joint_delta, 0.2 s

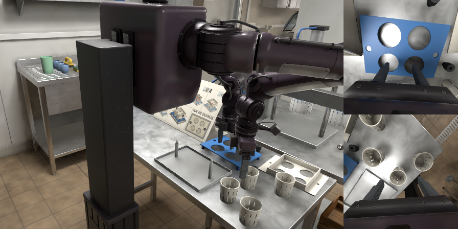R joints 92 62 -125 139 -66 -24 27, 256 -218 1011, 0 0 -100, -70 -71 0, 89. L joints 83 4 -120 73 -59 1 -20, 471 0 927, 0 0 -100, -4 -100 0, 59. Torso joints 908. Base. Camera -417 -620 1501, 61 69 -39, 76 -65 4

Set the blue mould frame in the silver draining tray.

L484493493491510491496500 B500500500
